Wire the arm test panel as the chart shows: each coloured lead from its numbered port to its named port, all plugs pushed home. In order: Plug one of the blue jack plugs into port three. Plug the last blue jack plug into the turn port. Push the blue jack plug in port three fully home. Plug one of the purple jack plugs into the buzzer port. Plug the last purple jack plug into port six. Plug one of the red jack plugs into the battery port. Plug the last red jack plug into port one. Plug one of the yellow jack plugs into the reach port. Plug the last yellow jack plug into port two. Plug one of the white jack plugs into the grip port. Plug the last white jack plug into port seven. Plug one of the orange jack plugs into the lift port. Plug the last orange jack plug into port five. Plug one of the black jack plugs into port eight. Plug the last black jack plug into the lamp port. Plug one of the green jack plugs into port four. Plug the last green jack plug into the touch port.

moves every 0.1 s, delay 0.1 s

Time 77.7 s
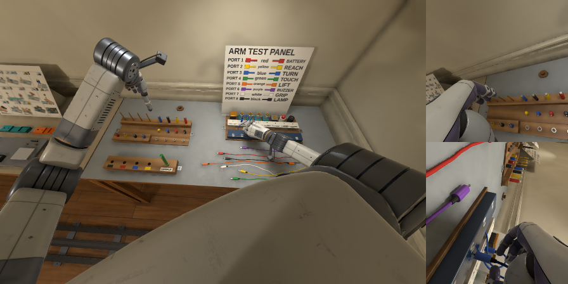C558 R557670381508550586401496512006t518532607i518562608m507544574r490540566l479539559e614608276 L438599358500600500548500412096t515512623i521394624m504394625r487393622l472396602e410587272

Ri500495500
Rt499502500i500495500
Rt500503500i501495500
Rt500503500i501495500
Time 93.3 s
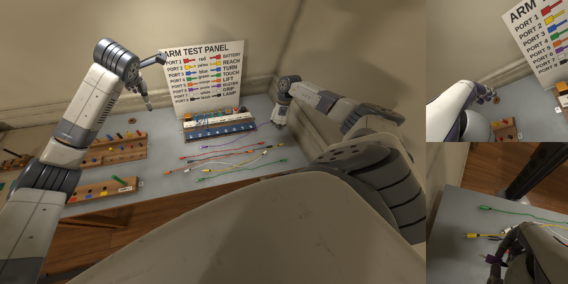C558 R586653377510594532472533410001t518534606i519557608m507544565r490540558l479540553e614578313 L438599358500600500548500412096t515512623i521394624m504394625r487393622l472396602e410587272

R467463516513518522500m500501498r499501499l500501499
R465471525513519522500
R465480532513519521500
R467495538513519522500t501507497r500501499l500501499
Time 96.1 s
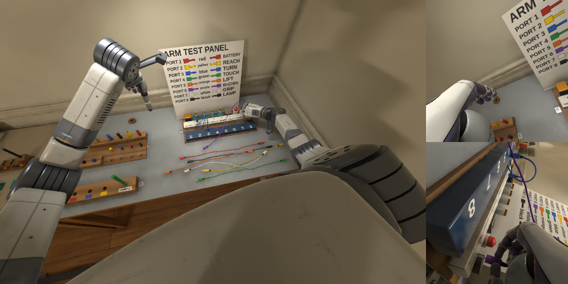C558 R552672418485547587401494486001t518534607i519557608m507544566r490542559l478541554e584616308 L438599358500600500548500412096t515512623i521394624m504394625r487393622l472396602e410587272

R501504498
R501504496
hold
R501502498
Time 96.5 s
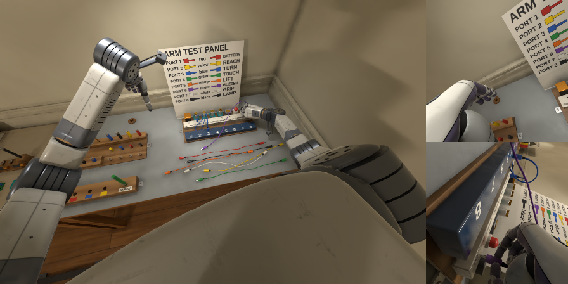C558 R552673418485547587401494486001t518534606i519557608m507544566r490542559l478541554e584617307 L438599358500600500548500412096t515512623i521394624m504394625r487393622l472396602e410587272

Ri500496498
hold
hold
Rt501505498i501495498m500501499r500500499l501500499
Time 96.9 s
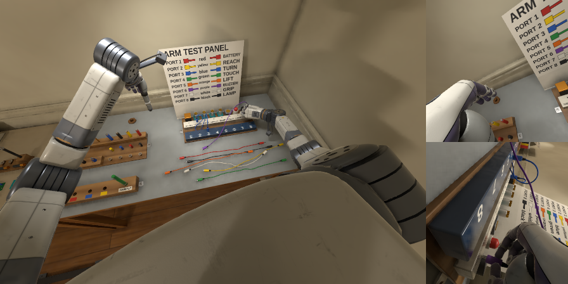C558 R552673417485547587401494486001t518534606i518557608m507544566r490542559l478541554e584617307 L438599358500600500548500412096t515512623i521394624m504394625r487393622l472396602e410587272

R500501500t502509495i502491495
R500502500t502516491i503485490
R500503500t503522486i505479485r500500499
R500505500i505479484m500500499r500501498l500500499
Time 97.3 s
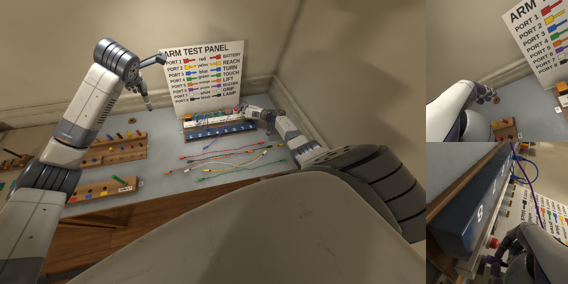C558 R552673417485547587401494486001t518535606i519557608m507545565r490542558l479541553e584617307 L438599358500600500548500412096t515512623i521394624m504394625r487393622l472396602e410587273

R500507500t503523486m500500498l500501499
R500509500
R500510500i505478484
R500511500
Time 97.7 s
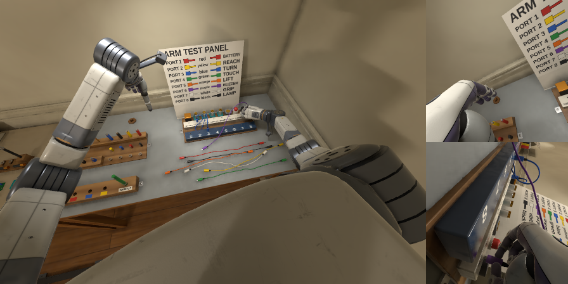C558 R552675418485546587401494486001t517535606i518557609m507545563r490543557l479542552e582617308 L438599358500600500548500412096t515512623i521394624m504394625r487393622l472396602e410587273

R500512500
R500512500
hold
hold
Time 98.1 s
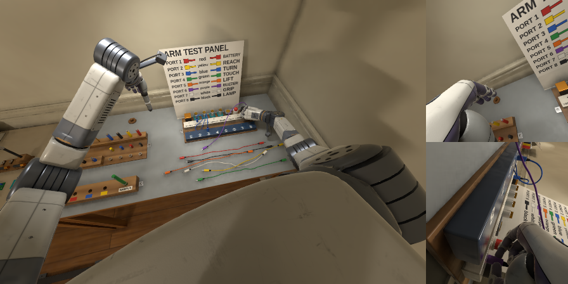C558 R552676418485546587401494486000t516536606i518557609m507545563r490543557l479542552e581617310 L438599358500600500548500412096t515512623i521394624m504394625r487393622l472396602e410587273

R500507499
R500505499
R500502499
R500499499
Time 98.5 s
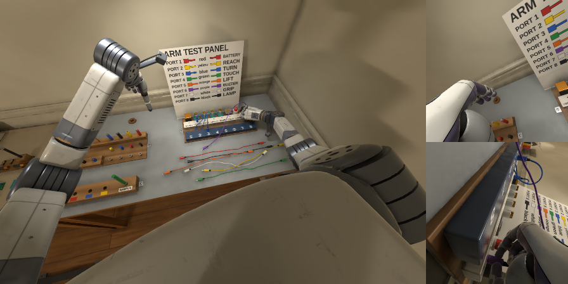C558 R552676418485547587401494486000t516536606i518557609m507545563r490543557l479542552e582617309 L438599358500600500548500412096t515512623i521394624m504394625r487393622l472396602e410587273

R500498499
R500498499500500501500
hold
Rt505522485i505478482m500500499r499500499l500500499
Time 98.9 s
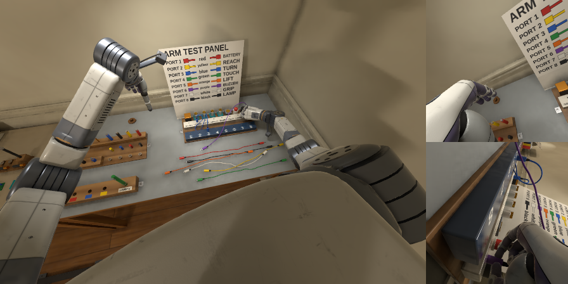C558 R552676417485547587401494486000t517536607i518557609m507545563r490543557l479542552e582617308 L438599358500600500548500412096t515512623i521394624m504394625r487393622l472396602e410587272

hold
R501499498t502512493i502487492
R501498494t499500500i500499500m500500501r501500501l500500501
R503497489t499498500i499502500
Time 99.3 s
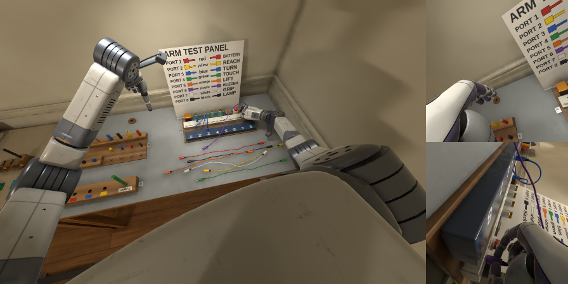C558 R552675417485547587401493486001t518535607i522557610m507545563r490543556l478542551e583617307 L438599358500600500548500412096t515512623i521394624m504394625r487393622l472396602e410587272

R504496485t499495501i497504499
R505491483t500491501i498510499m500499503r500499502l500500501
R505487481t500495500i498508499m500499506r499500503l501498504
R505481480499502500500t501498499i499504499m500499507r499500504l500499504
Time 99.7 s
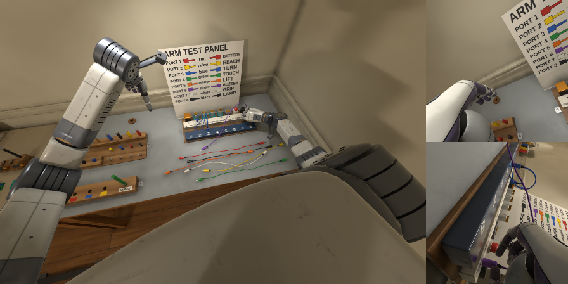C558 R554673410485547587401493486012t517528608i518566609m507544566r490542559l478541553e590618299 L438599358500600500548500412096t515512623i521394624m504394625r487393622l472396602e409587272

R504477480498506501500m499500506r500500504l500499502
R504475480496512503500m499500505l501498503
R504475478494517506500m500500503r500500502
R500477477493520508500r500500502l501499503
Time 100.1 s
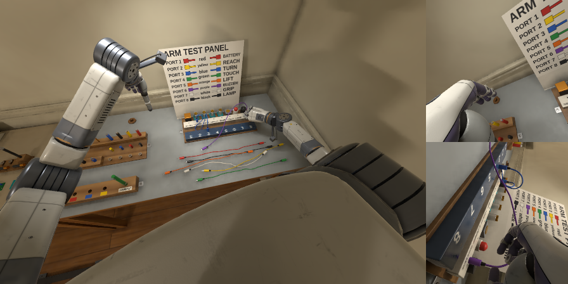C558 R556663402496552586401490502012t518528607i518566608m506543573r490542563l479539557e605613289 L438599358500600500548500412096t515512623i521394624m504394625r487393622l472396602e410587272

R494478476493521509500
R487482476492520511500r500499501
R483487476491520512500r500499501
R481494478490519513500l500500501
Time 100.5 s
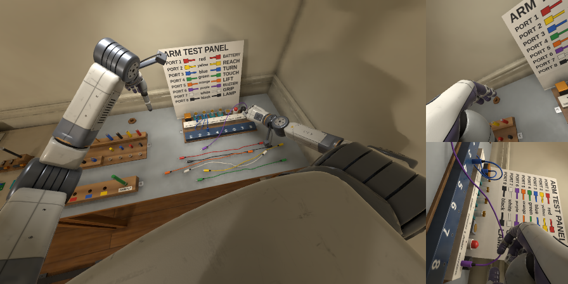C558 R552656392511562578407478530012t518528607i518566608m506543574r490541565l479539559e619592294 L437599358500600500548500412096t515512623i521394624m504394625r487393622l472396602e409587272

R478497480490519513500r500499501
R475499481489517514500
R473499483489515515500
R472501484488514516500e491513503
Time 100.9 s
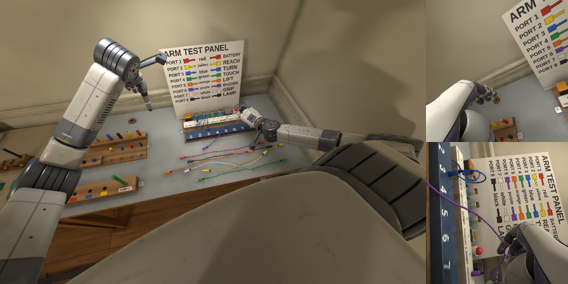C558 R543656384515575564423468555012t518528607i518566608m506543574r490541566l479539560e618591298 L438599358500600500548500412096t515512623i521394624m504394625r487393622l472396602e410587272

R472504485488512517500e490515502
R472505487487510518500e489516501
R472507487486509518500
R472507488485508518500
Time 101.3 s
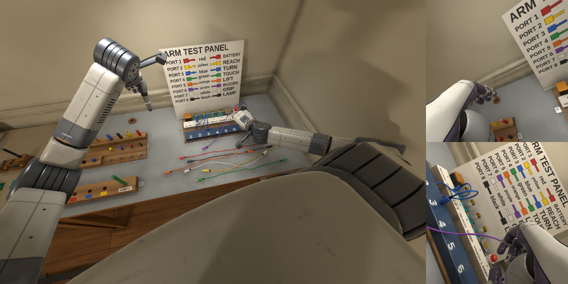C558 R532658377504588548441464572012t518528607i518566608m506543574r490540566l479539560e614597298 L438599358500600500548500412096t515512623i521394624m504394625r487393622l472396602e410587272

R473508488484506518500
R473510488484504517500
R473512489483502517500
R473514489482501517500
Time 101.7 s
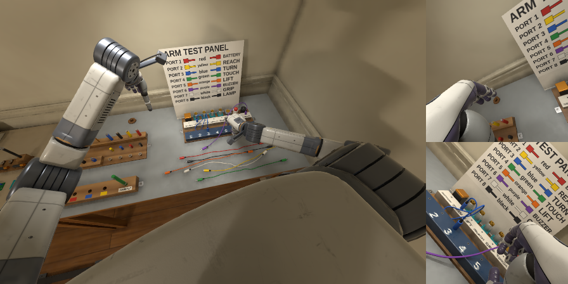C558 R520663371485595527453469583012t518528607i518566608m506543574r490540566l479539560e609602299 L438599358500600500548500412096t515512623i521394624m504394625r487393622l472396602e410587272

R474514490481500516500
R474516490480499515500
R475517490480498514500
R476517490480497513500
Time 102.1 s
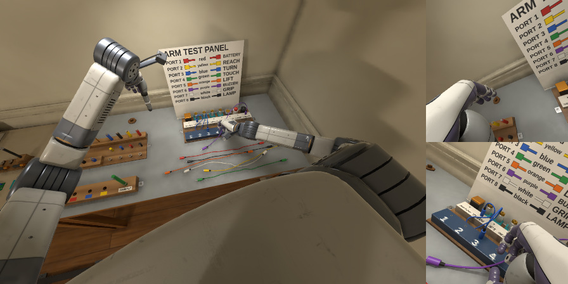C558 R509669366466594500457484589012t518528607i518566608m506543574r490540566l479539560e605602305 L438599358500600500548500412096t515512623i521394624m504394625r487393622l472396602e410587272

R479517491482496511500
R483515493485497508500
R487512495489497506500
R492507497493498503500
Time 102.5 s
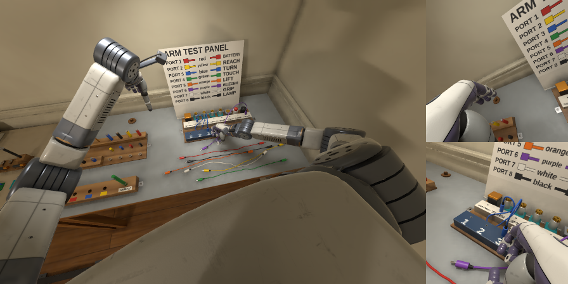C558 R502675361455587479455498589012t518528607i518566608m506543574r490540566l479539560e600600313 L438599358500600500548500412096t515512623i521394624m504394625r487393622l472396602e410587272

R497503499
hold
R500500499499500500500
hold
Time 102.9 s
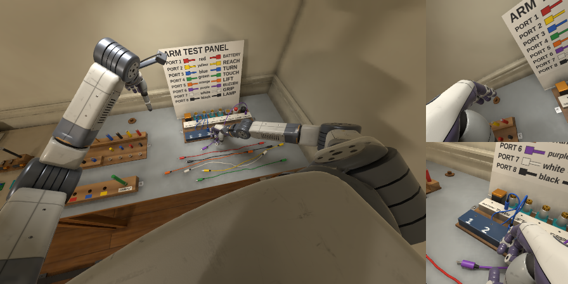C558 R501675361455586476454500589012t518528607i518566608m506543574r490540566l479539560e599599315 L438599358500600500548500412096t515512623i521394624m504394625r487393622l472396602e410587272

hold
R495503498500501500500
R490506495
R483510491500502500500
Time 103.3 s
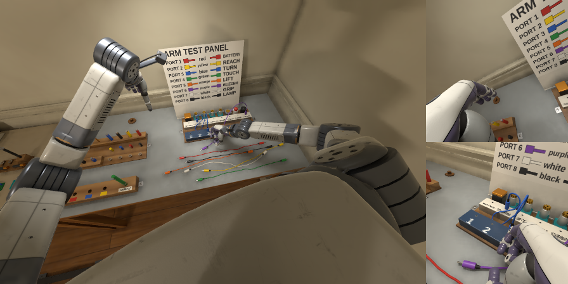C558 R499676360455586476454501589012t518528607i518566608m506543574r490540566l479539560e598601314 L438599358500600500548500412096t515512623i521394624m504394625r487393622l472396602e410587272

R479514490500503500500
R479518489500503500500
R482519491500503500500
R487518494
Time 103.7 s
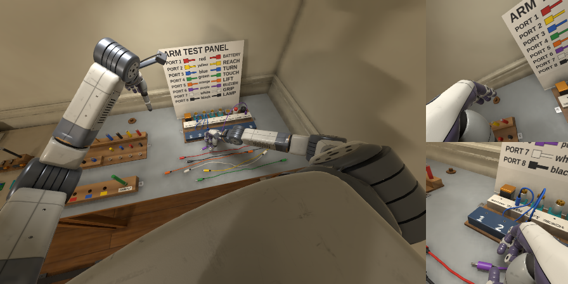C558 R491683356454586478458501591012t518528607i518566608m506543574r490540566l479539560e592610309 L438599358500600500548500412096t515512623i521394624m504394625r487393622l472396602e410587272

R493517497
R497514498501500500500
R499511499
hold
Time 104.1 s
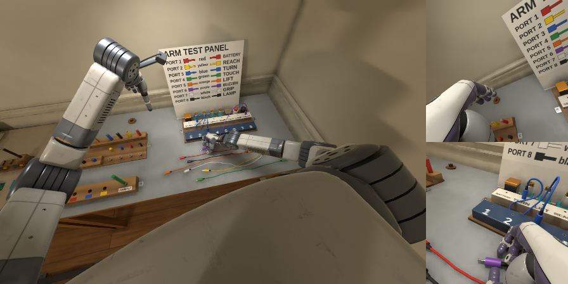C558 R489688355453586479458500591012t518528607i518566608m506543574r490540566l479539560e588614307 L438599358500600500548500412096t515512623i521394624m504394625r487393622l472396602e410587272

hold
hold
Rl500501500
hold
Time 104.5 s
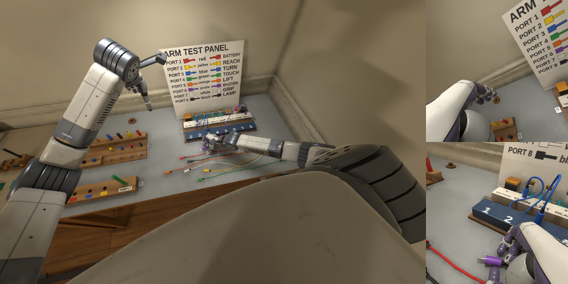C558 R489689355454586479458500591012t518528607i518566608m506543574r490540566l479539560e588614307 L438599358500600500548500412096t515512623i521394624m504394625r487393622l472396602e410587272

R500501500t500505500i501495500
hold
Ri501495500
Ri500495500
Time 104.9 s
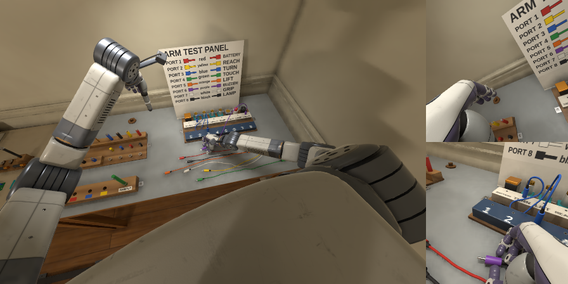C558 R489689355454586479458500591006t518532607i519561608m506543574r490540566l479539560e588614307 L438599358500600500548500412096t515512623i521394624m504394625r487393622l472396602e410587273

Ri500495500
Rt499502500i500495500
Rt499500499i500498499
Rt500504498i501495498m500500499r500500499l500500499
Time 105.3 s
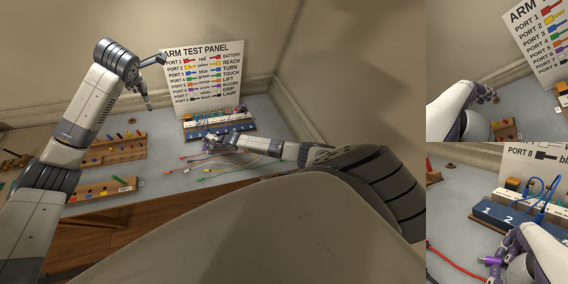C558 R489689355454586479459500591003t518533607i518557609m507543574r490540566l479539560e588614307 L438599358500600500548500412096t515512623i521394624m504394625r487393622l472396602e410587273

Rt501507497i502493496m500500497r500500497l500500497
Rt501507497
Ri501493497m500500497r500500497l501500497
Rm500500497r500500497
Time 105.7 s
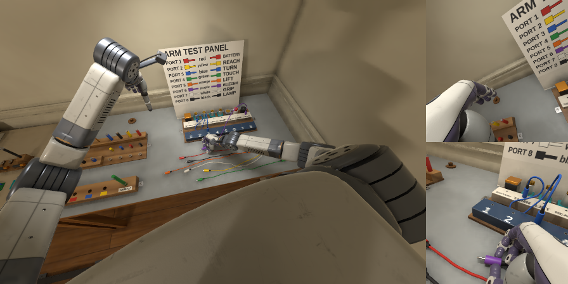C558 R489689355454586479458500591002t518533607i520556608m507543571r490540563l479539557e588614307 L438599358500600500548500412096t515512623i521394624m504394625r487393622l472396602e410587272

R500498500t500507497m500500497l501501498e502496504
R501493500m500500497r500500497l500500498e504494504
R501486501501498499500e506491506
R501479502504493495500i501493496m500500497r500501497l500500498e507487510
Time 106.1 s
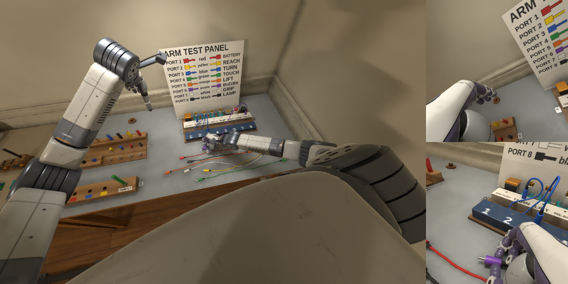C558 R490686355454586479458500591002t518533607i519556608m507543567r490540559l479540554e590612308 L438599358500600500548500412096t515512623i521394624m504394625r487393622l472396602e410587272

R503472505509487490500e509480518
R506466507513482486500e510472523
R510461510516479485500m500501498r499501498l500501499
R514458512518477485500
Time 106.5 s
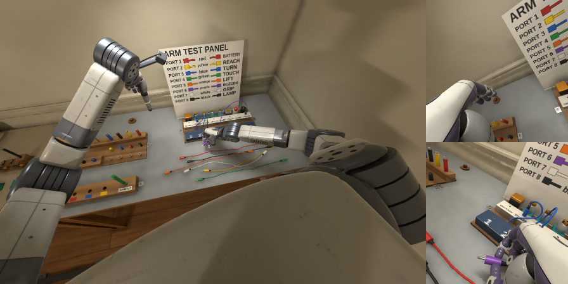C558 R493674358473595486438494578002t518533607i519556608m507544564r490541557l479540552e593602316 L438599358500600500548500412096t515512623i521394624m504394625r487393622l472396602e410587272

R519457514519476486500
R522458516520476487500m500501499r500501499l500501499
R526461517521477489500
R530464518523478490500
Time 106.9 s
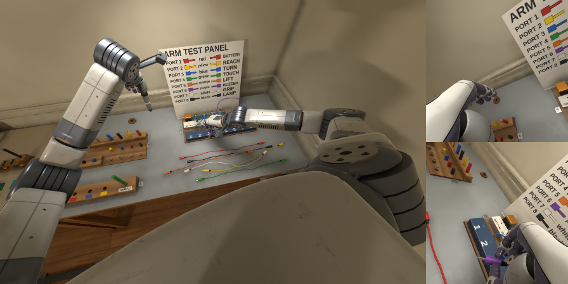C558 R501658365491599509415488552002t518533607i519556608m507545563r490542556l478542551e600587322 L438599358500600500548500412096t515512623i521394624m504394625r487393622l472396602e410587272

R535468519524479491500
R540475519525480492500
R544486519526481493500
R545498521527482494500
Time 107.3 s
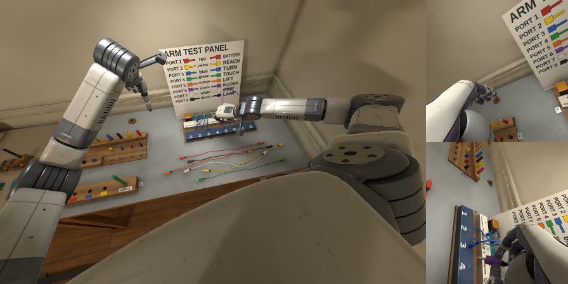C558 R517647375495591541404485522002t518533607i519556608m507545562r490543556l478542551e611574319 L438599358500600500548500412096t515512623i521394624m504394625r487393622l472396602e410587272

R540509521527484494500
R530517521525487495500
R521523519522489496500
R513527519522490496500
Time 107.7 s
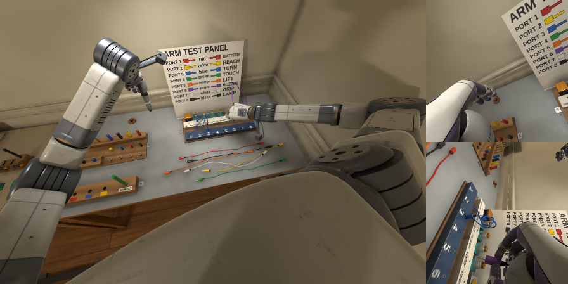C558 R529652384490573568401488498002t518533607i519556608m507545562r490543556l478542551e615577312 L438599358500600500548500412096t515512623i521394624m504394625r487393622l472396602e409587272

R508528519522492496500
R504525516520494496500
R501520512516496497500
R499512507510498498500
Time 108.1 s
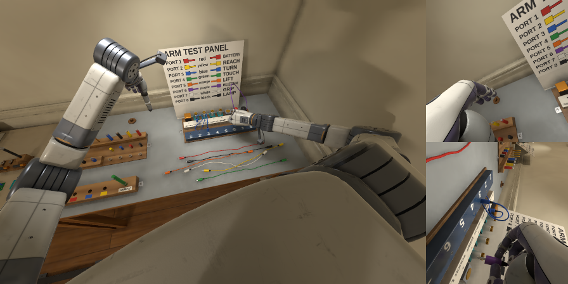C558 R531661391485553584401495486002t518533607i519556608m507545562r490543556l478542551e611595304 L438599358500600500548500412096t515512623i521394624m504394625r487393622l472396602e409587272

hold
hold
hold
hold
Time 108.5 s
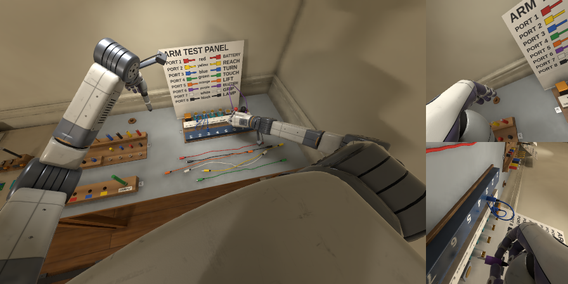C558 R531662392485550585401496485002t518533607i519556608m507545562r490543556l478542551e610598302 L438599358500600500548500412096t515512623i521394624m504394625r487393622l472396602e410587272

hold
R499504501501501502500
R500509501502502505500
R500514500502503506500
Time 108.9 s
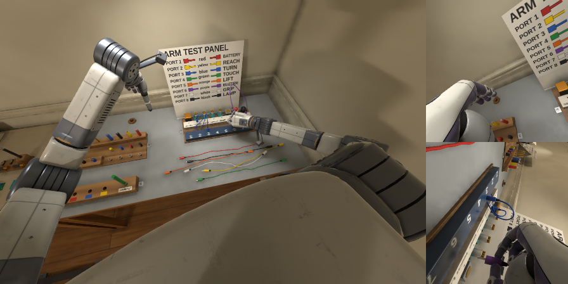C558 R531664392485548586401493486002t518533607i519556608m507545562r490543556l478542551e609602300 L438599358500600500548500412096t515512623i521394624m504394625r487393622l472396602e410587272

R501516500502503506500
R500514500501502504500
R500513500
R499509501
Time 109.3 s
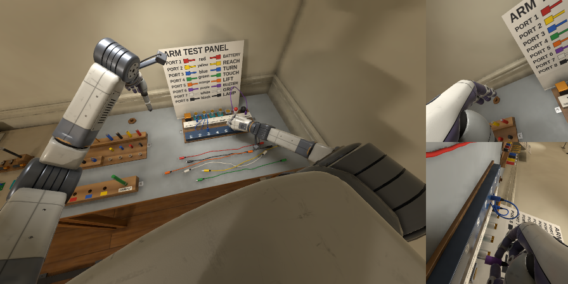C558 R531669392484546587401488489002t518533607i519556608m507545562r490543556l478542551e605609296 L438599358500600500548500412096t515512623i521394624m504394625r487393622l472396602e410587272

R499508501
R500505500
R500505499
R501505499
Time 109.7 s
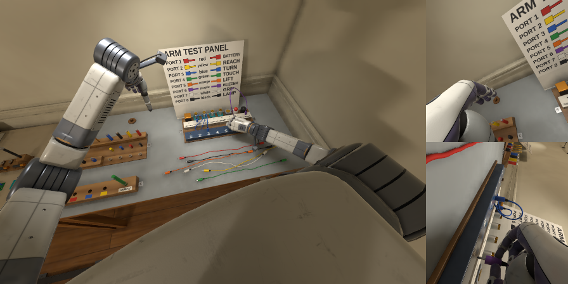C558 R531672392484546587401488489002t518533607i519556608m507545562r490543556l478542551e603610296 L438599358500600500548500412096t515512623i521394624m504394625r487393622l472396602e410587272

R501504499
R501503499
R501503498
hold
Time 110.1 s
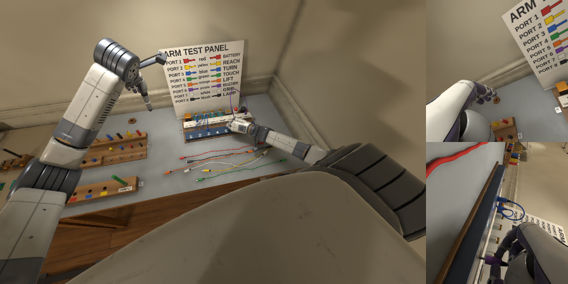C558 R531673392484546587401488489002t517533607i519556608m507545562r490543556l478542551e603611296 L438599358500600500548500412096t515512623i521394624m504394625r487393622l472396602e410587272

hold
hold
hold
hold
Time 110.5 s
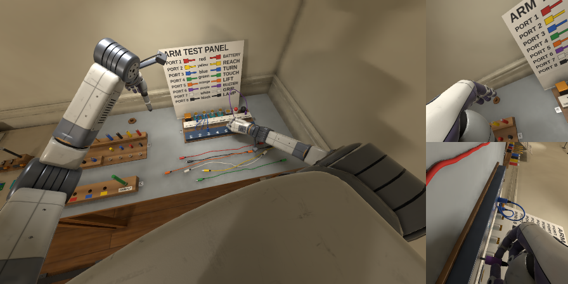C558 R531673392484546587401488489002t517534607i519556608m507545562r490543556l478542551e603611296 L438599358500600500548500412096t515512623i521394624m504394625r487393622l472396602e410587272

hold
R501502500t501513493i502488493m500499501r500500501l501500501
R501503500t503520488i504482488m500499502
R500505501t503523485i504479485m500500501
R500507501
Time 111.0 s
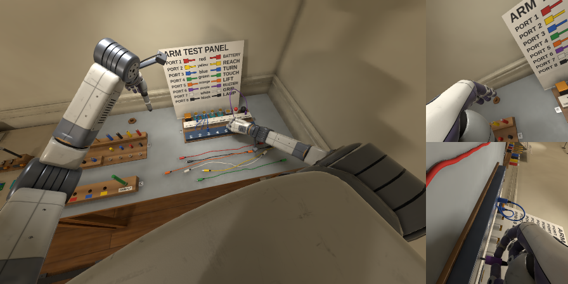C558 R531674392484546587401488489001t517534606i519556608m507544564r490542557l479542552e602611296 L438599358500600500548500412096t515512623i521394624m504394625r487393622l472396602e410587273

R500509500t504523485m500500499r500501499l500500499
R500509500i505478484m500500499
R500511499
R500512499
